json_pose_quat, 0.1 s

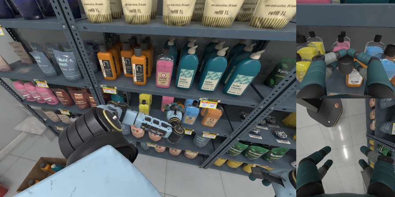R 419 -80 1039, 0 0 -100, 83 55 0, 65, tips 19 -41 131, 19 41 131, -19 41 131, -19 -41 131. L 513 398 961, 65 74 -14, 75 -66 0, 0, tips 19 10 126, 19 -4 124, -19 -24 131, -19 24 131. Camera 100 70 1486, 41 61 -67, 83 -56 0
{"right": {"position": [0.419, -0.080, 1.039], "rotation": [0.001, -0.472, -0.882, 0.000], "gripper": 0.065, "thumb": [0.019, -0.041, 0.131], "index": [0.019, 0.041, 0.131], "middle": [-0.019, 0.041, 0.131], "ring": [-0.019, -0.041, 0.131]}, "left": {"position": [0.513, 0.398, 0.961], "rotation": [0.270, -0.688, -0.312, -0.596], "gripper": 0.000, "thumb": [0.019, 0.010, 0.126], "index": [0.019, -0.004, 0.124], "middle": [-0.019, -0.024, 0.131], "ring": [-0.019, 0.024, 0.131]}}

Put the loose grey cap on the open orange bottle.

{"right": {"gripper": 0.066, "ring": [-0.019, -0.042, 0.131]}, "left": {"position": [0.559, 0.396, 0.980], "rotation": [0.262, -0.692, -0.300, -0.603], "thumb": [0.019, 0.009, 0.126], "index": [0.019, -0.003, 0.124], "middle": [-0.019, -0.001, 0.121], "ring": [-0.019, 0.000, 0.121]}}
